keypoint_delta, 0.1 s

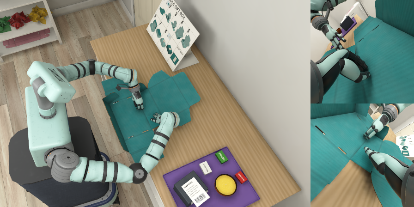R 43 1326 685, 6 98 -16, -37 17 91, 26, tips 47 87 63, 22 121 81, 4 130 84. L -90 1348 828, -6 100 -3, -59 -1 81, 9, tips 14 -23 103, 18 -43 103, 4 -46 103. Base. Camera 2202, 1 84 54, 100 -1 0

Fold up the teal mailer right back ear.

R497484474493506519496498512t500500500i500500499m500500500 L501510501504501490494500504t500491498i500500500m500500501 B500500500
